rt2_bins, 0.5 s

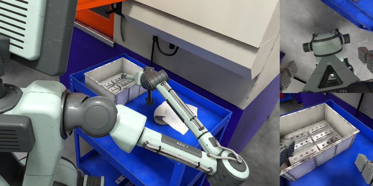R 507 -339 865, 82 17 -55, 9 -98 -17, 116. L 333 -30 1150, 0 0 -100, 0 -100 0, 116. Camera -370 -254 1450, 80 -9 -60, -4 -99 10

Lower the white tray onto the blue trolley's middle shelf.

0 128 128 128 128 128 128 0 154 118 97 106 122 98 0
